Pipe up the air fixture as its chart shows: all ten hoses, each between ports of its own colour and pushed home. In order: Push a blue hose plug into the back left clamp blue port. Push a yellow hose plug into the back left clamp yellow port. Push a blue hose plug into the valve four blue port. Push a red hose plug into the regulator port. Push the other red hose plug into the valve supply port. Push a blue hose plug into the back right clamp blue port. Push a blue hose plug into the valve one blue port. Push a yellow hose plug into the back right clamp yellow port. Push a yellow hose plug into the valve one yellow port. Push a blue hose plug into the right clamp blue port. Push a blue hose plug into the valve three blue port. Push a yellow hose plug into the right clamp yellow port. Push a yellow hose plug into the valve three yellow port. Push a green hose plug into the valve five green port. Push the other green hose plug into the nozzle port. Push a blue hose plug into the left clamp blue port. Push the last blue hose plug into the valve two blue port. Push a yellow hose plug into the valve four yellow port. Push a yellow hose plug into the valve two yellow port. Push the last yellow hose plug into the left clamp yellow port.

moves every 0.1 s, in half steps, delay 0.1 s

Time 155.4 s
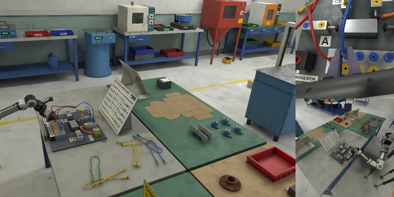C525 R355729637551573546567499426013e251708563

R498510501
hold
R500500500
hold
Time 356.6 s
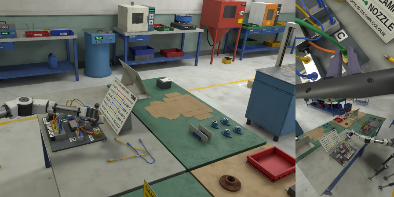C525 R425726616495570571600499508013e342669555

R499532498
hold
hold
hold
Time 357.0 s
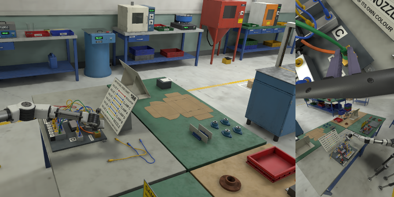C525 R425731616495571571600500507013e343671555

hold
R501504497
R503510497
R503512497
R501508497
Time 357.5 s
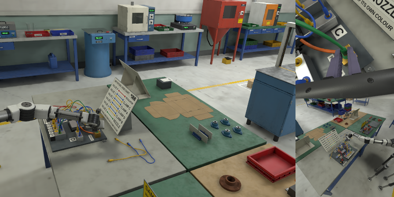C525 R426733615495571571600500507013e343672554

R499506498
R498508501
R499510503
R499512503501500502500
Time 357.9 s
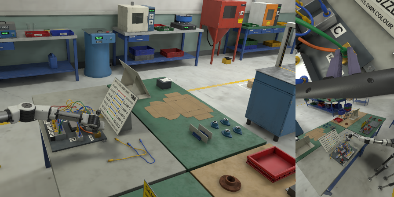C525 R426734615495570571600499507013e343672554

R499516503
R499520503
R499524503
R501528502
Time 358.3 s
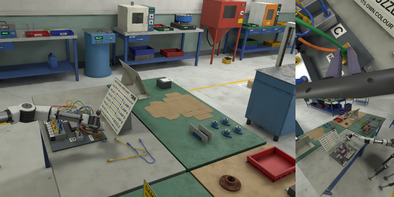C525 R426734615495569572600500507013e344673553

R499532503
R499536503
R499538503
hold
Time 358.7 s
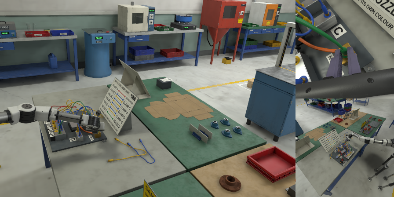C525 R426734615495568573600500508013e344673553

hold
R500538500
hold
hold
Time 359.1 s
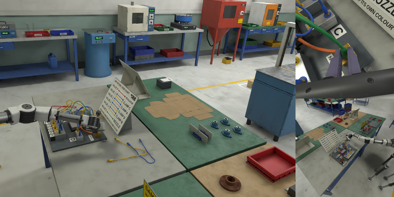C525 R426734615495568573600500508013e344674553

hold
hold
R500526500
R499514498
R499506498
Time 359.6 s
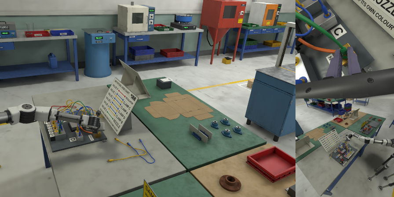C525 R426734615495569572600500507013e344673553

R501498497
R500492500
R498490501
hold
